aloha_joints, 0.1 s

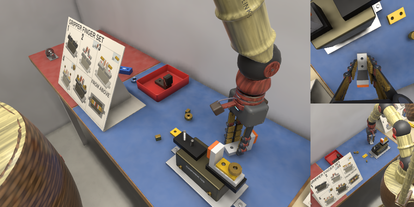R joints 36 44 35 72 0 29 4, 533 -370 30, 0 0 -100, 65 76 0, 31. Torso joints 407. Camera 100 -436 554, 58 47 -66, 57 -82 -9
[0.636, 0.759, 0.618, 1.254, 0.004, 0.509, 0.064, 0.24, 0.407]

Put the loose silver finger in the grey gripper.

[0.636, 0.712, 0.614, 1.284, 0.004, 0.530, 0.064, 0.10, 0.407]
